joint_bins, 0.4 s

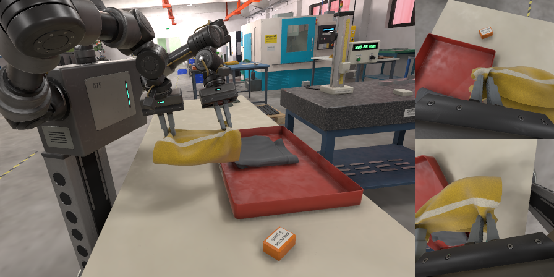R joints 120 25 -94 127 -66 25 85, 391 -85 216, -3 22 -97, -90 -42 -7, 9. L joints 115 17 -99 110 -57 -2 -55, 541 -4 218, 35 -41 -84, -86 -50 -12, 10. Torso joints 645. Base. Camera 752 -685 444, -35 87 -35, 93 35 -7

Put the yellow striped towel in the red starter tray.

128 128 128 128 128 128 128 17 128 128 128 128 128 129 128 19 128 128 128 128
